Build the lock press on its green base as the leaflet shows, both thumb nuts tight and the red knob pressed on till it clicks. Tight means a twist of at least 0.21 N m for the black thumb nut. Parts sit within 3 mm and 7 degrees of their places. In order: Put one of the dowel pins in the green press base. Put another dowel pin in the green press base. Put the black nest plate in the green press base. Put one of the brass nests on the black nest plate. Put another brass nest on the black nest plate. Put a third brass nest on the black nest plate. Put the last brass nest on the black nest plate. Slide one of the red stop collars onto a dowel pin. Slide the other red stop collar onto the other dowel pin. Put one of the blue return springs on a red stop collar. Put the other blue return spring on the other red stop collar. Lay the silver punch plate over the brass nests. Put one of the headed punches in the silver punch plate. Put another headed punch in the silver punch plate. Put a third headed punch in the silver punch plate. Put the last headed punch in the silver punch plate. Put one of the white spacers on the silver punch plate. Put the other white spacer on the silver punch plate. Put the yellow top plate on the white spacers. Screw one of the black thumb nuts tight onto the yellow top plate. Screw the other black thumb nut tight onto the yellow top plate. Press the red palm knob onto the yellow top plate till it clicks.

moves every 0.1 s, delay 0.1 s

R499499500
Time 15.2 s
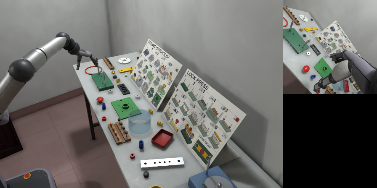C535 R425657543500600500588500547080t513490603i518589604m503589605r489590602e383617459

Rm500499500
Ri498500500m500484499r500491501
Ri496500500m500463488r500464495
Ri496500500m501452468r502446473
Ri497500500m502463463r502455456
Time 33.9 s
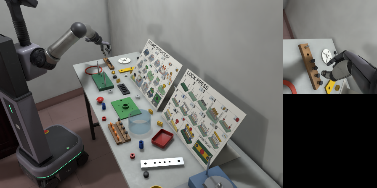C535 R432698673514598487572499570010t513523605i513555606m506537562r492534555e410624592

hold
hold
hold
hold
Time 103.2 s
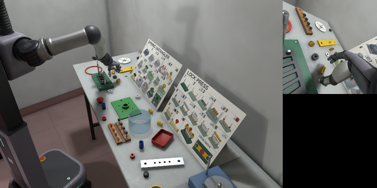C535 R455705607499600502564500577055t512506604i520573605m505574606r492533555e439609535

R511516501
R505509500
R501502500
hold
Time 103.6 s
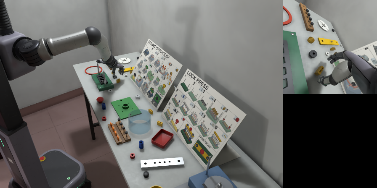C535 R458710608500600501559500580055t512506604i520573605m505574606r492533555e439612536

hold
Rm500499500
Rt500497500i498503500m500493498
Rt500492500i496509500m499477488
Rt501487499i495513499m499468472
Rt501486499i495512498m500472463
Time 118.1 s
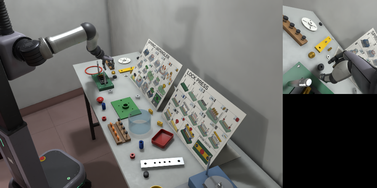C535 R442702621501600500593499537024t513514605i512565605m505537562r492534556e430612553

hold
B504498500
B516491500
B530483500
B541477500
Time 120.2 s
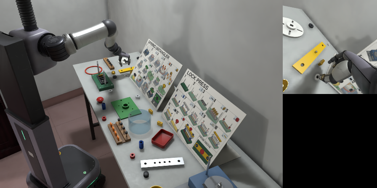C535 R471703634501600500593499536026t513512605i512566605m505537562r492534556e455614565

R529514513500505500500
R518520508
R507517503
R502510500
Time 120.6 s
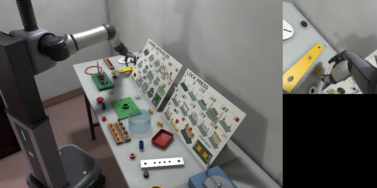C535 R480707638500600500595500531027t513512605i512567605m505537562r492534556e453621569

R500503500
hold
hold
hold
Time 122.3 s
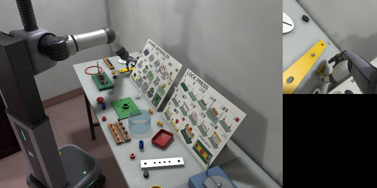C535 R481716638499600500595501532027t513512605i512567605m505537562r492534556e452626570

R499508499
hold
hold
hold
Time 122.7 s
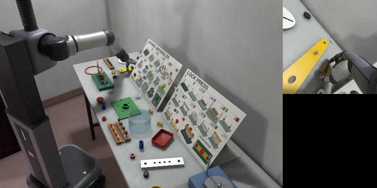C535 R481718638499600500595501532027t513512605i512567605m505537562r492534556e451628570

hold
Rt500506499i500495500
hold
Rt500506500i500495500
Rt500504500i500495500
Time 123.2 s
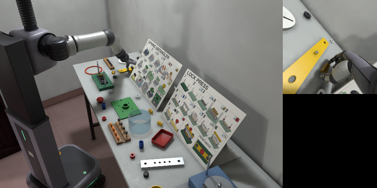C535 R481718638499600500595501532019t513518604i512562605m505537562r492534556e451628570

Rt500503500
Rt500504500i500496500
Rt500504500i500496500
Rt500504500i500495500
Rt500502500i500498500
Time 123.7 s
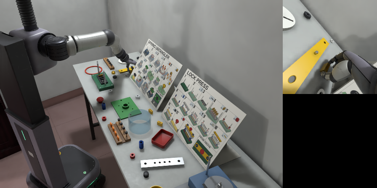C535 R481718638500600500595500532014t513521605i513558606m505537561r492534555e451628570

Rt500506499i501494499m500500498r500500498
Rt500508498i501492498m500500497
Rr500500497
R499494500t501510498i501490498m500500497
R499484500m500500497r500500498
R499475500r500500498
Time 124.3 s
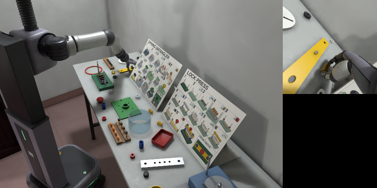C535 R481717638500600500595500532013t513521605i512557606m505537558r492534552e452627570

R499469500m500500497r500500498
R499473499
R498481500m500500498r500500498
Rm500500498r500500498
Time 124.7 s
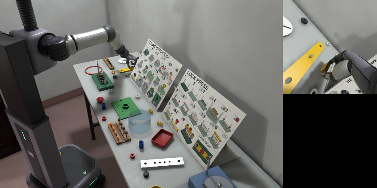C535 R481709638500600500595500532013t513521605i512557606m505537555r492534550e453621568

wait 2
Rm500501499r500501499
R498498499
R492491496
R484484491500499500500
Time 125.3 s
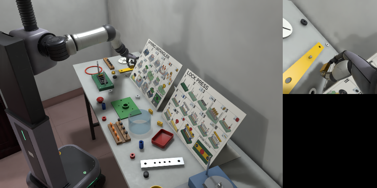C535 R480708638499600500595501532013t513521605i512557606m505538553r492535548e454620568

R470483483500498500500r500501499
R456488476500497500500
R447493470500497500500e506479487
R443495468500497500500e504483490
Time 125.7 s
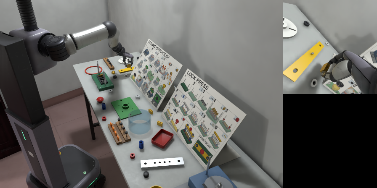C535 R469703631500600500594500534013t513521605i512557606m505538553r492536547e456612564

R442496468500497500500e502486493
R442496468500496500500e500488496
R441496468500496500500e498492500
R441496468500496500500
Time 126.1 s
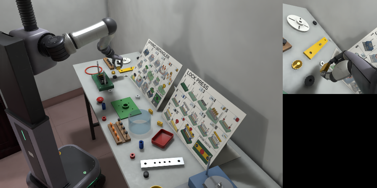C535 R453702622500600501593500537013t513521605i512557606m505538553r492536547e456608562

R442496468500497500500
R445498469500497499500
R456508475
R470517483499498500500
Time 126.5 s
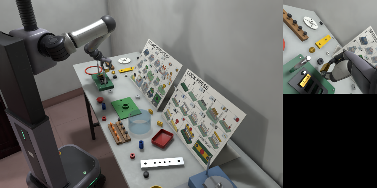C535 R435702612500600501591499541013t513521605i512557606m505538553r492536547e454607565

R484518491
hold
R497504499
hold
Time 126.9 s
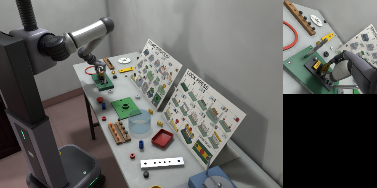C535 R430707609500600500591500542013t513521605i512557606m505538553r492536547e452611568

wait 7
R500500500
hold
hold
R500501500
R500503500501499499500
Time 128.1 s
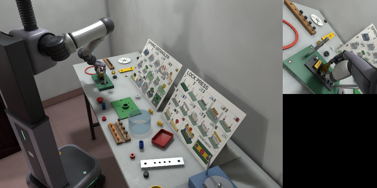C535 R430707609500600500591500542013t513521605i512557606m505538553r492536547e452611568

R499505500
R499506500501499498500
R499506500
R500506500
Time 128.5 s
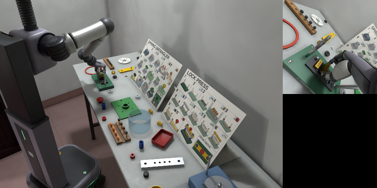C535 R430709609501600501590498543013t513521605i512557606m505538553r492536547e452612569

R499506500
R499506500
R499506500
R500507500
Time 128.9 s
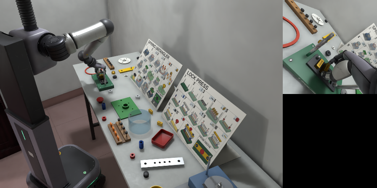C535 R430711609502600501590498543013t513521605i512557606m505538553r492536547e451614570

R500506500
hold
R499499500
hold
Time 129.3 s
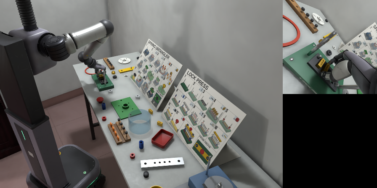C535 R430712609502600501590498543013t513521605i512557606m505538553r492536547e451614570

hold
hold
hold
hold
R500500500t500507499i501494499
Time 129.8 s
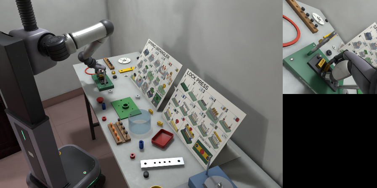C535 R430712609502600501590498543013t513521605i512557606m505538553r492536547e451614570

Rt500502500i500498500
Rt500499500i500501500
Rt500498500i500502500
Rt500496500i500503500
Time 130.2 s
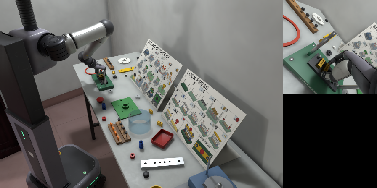C535 R430712609502600501590498543016t513520605i512559606m505538553r492536547e451614570

Rt500495500i500505500
Rt500493500i500505500m500499504r500499504
Rm500500505r500498505
Rt500498500m500500505r500498506
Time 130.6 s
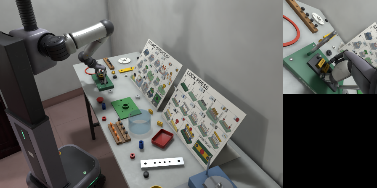C535 R430712609502600501590498543024t513514605i512564606m505537556r492535550e451614570

Rt500501500m500500505r500499505
Rm500499504
Rm500499503
R499499500m500500502
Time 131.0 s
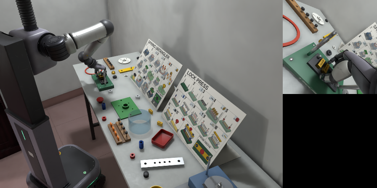C535 R430712609502600501590498543023t513514605i512564606m505536562r492534555e451614570

hold
R499495500
R500482500
R504469502500501500500
R521468510500506500500
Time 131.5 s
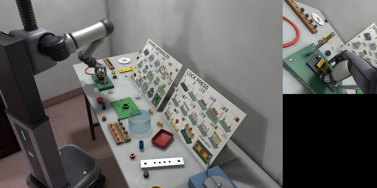C535 R431708609502600501590498543023t513514605i512564606m505537562r492534555e452611569

R539476518500512500500
R556487525500517500500
R564495526500520500500
R568499521500522500500e509510491
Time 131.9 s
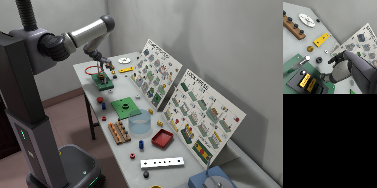C535 R448702617502600501597498525023t513514605i512564606m505537562r492534555e454607564

R568501509500523500500
R564501491500524500500
R558501472500524500500
R548500455500524500500
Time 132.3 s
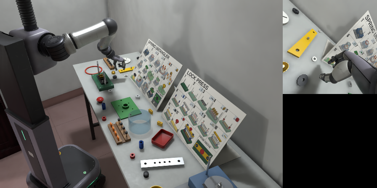C535 R468703614501600500600499499023t513514605i512564606m505537562r492534555e458610560

R540500443500523500500
R533500436500521500500
R530500433500521500500
R529500432500520500500
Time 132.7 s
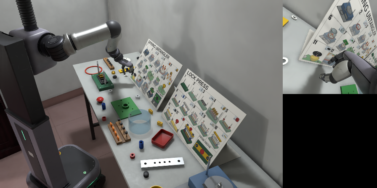C535 R479703597501600500598499479023t513514605i512564606m505537562r492534555e464609547

R529500432500520500500e513500447
R528500432500520500500e510502446
R528500432500520500500e507503445
R528500432499520500500e504505445
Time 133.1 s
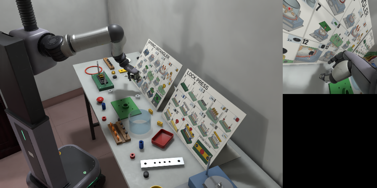C535 R490703573501600501589500455023t513514605i512564606m505537562r492534555e468609530

R528500432499520500500e501509445
R529500432499521500500
R529500432500521500500
R529500433500520500500
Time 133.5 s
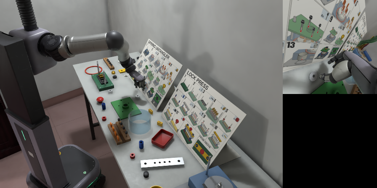C535 R498703554500600500579500438023t513514605i512564606m505537562r492534555e468611512

R529501433500520500500
R529501433499520500500
R527504436499519500500
R521513448499515500500
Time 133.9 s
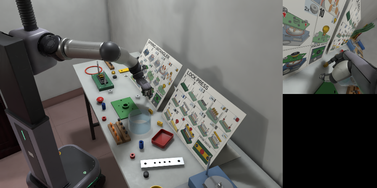C535 R508704533500600500563500423023t513514605i512564606m505537562r492534555e463618495

R514520464500511500500
R507518480
hold
hold
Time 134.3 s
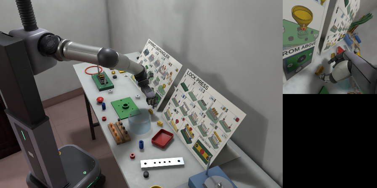C535 R512709523500600500556500417023t513514605i512564606m505537562r492534555e463620493

hold
hold
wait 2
R499507500t500498500i500502500
R498514498499500500500
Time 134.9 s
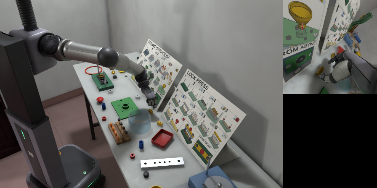C535 R512709523500600500556500417023t513514605i512564606m505537562r492534555e463620494

R499519498
R499519499
R499516500
R499513500
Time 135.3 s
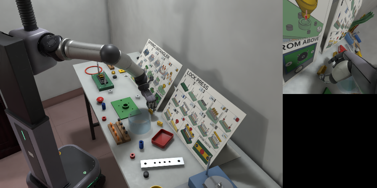C535 R512716522500600499556499417026t513513605i512566606m505537562r492534555e465619500

hold
hold
hold
hold
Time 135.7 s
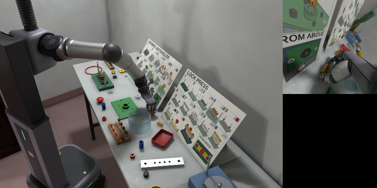C535 R512718522500600499556500417026t513513605i512566606m505537562r492534555e466619502

Rt500505500i500494500
Rt500506500
Ri500493500
Rt500506499i500492499
Rt500505500i501492500
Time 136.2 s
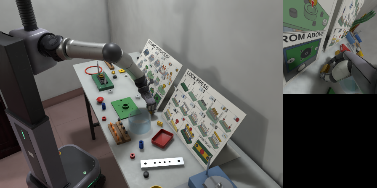C535 R512718522500600499556500417017t513518605i512559606m506537562r492534555e466619502

Rt500505500i501493500
Rt500502499i501496499
Rt500507498i501492497m500500498r500500499
R499500501t501509498i501491497m500500497r500500497
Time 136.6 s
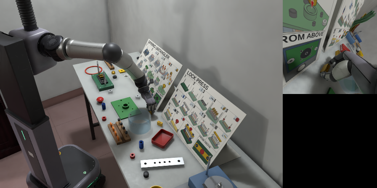C535 R512718522500600499556500417015t513519605i513556606m506537562r492534555e466619502

Rt501511498i501491498
Rm500500497
Rm500500497r500500498
R499497500r500500498
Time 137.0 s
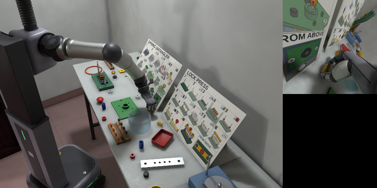C535 R512718523500600499556500417014t513520605i513556606m506537559r492534552e466619502

R499489500
R500480500m500500497r500500498
R499472500
R499470500
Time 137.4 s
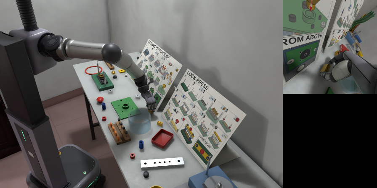C535 R512715523500600499556500417014t513520605i513556606m506537556r492534550e465619498

R498478500t501509498m500500498r500501498
hold
R499495501
hold
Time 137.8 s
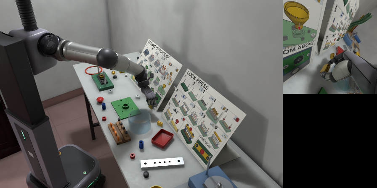C535 R512708522500600500556500417014t513520605i513556606m506537553r492535548e462621492

Ri501490497m500501499r499501499
hold
R499490501
R498476504
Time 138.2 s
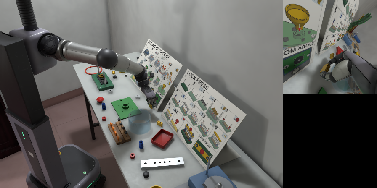C535 R512708522500600499556500417014t513520605i512556605m506538552r491536547e462622491

R496466516500497500500
R493466533501490499500e500499500
R491473550500484499500e516459529
R488484564500480499500e523444551
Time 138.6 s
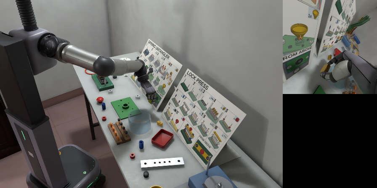C535 R511699528500600500560500420014t513520605i512555605m506538552r491536547e460623489

R486493571500479500500e522449562
R484499575500478501500e518465567
R483501575500478501500
R482500575500477501500
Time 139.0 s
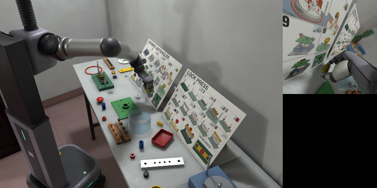C535 R507696550501600499577499436014t513520605i512555605m506538552r491536547e467609509

R478500573501477500500
R473500571501476500500
R466499567501475500500
R459499561500474500500
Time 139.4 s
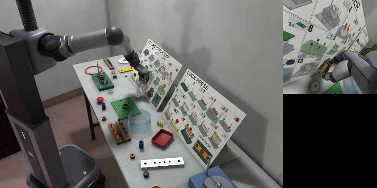C535 R500696573501600499590499457014t513520605i512555605m506538552r491536547e467605527

R450499554500474500500
R443499546500474500500e494495530
R437499539501475500500e493495528
R432499531500476500500e493496525
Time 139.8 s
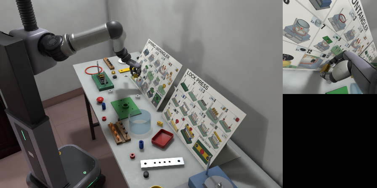C535 R482696591501600499599498488014t513520605i512555605m506538552r491536547e465603538

R429499524500477500500
R427499520500477500500
R427499517500478500500
R426499517500478501500
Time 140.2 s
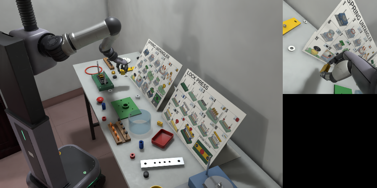C535 R463696598502600500599498510014t513520605i512555605m506538552r491536547e462602547

R427501516500478501500
R429506516500478500500e483507539
R441516513500481500500e483516538
R459530509
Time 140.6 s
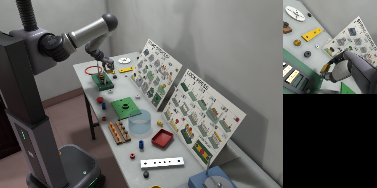C535 R438698604502600500593498536014t513520605i512555605m506538552r491536547e457603559

R478533504
R490524502
hold
hold
